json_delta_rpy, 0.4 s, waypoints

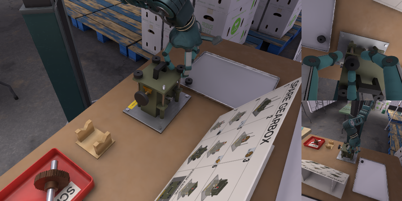R 333 -359 163, 0 0 -100, -89 -45 0, 46, tips 0 -31 153, 27 15 153, -27 16 152. Base. Camera 120 -893 571, 14 69 -70, 98 -19 1

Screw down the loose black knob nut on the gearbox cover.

{"arm": {"position": {"x": -0.8, "y": -0.1, "z": 0.3}, "rotation": {"roll": 0.0, "pitch": 0.1, "yaw": 0.0}, "grip": 0.26, "thumb": {"thumb_x": 0.0, "thumb_y": 6.0, "thumb_z": 0.0}, "index": {"index_x": -5.5, "index_y": -3.0, "index_z": 0.0}, "middle": {"middle_x": 4.0, "middle_y": -2.5, "middle_z": 1.0}}}
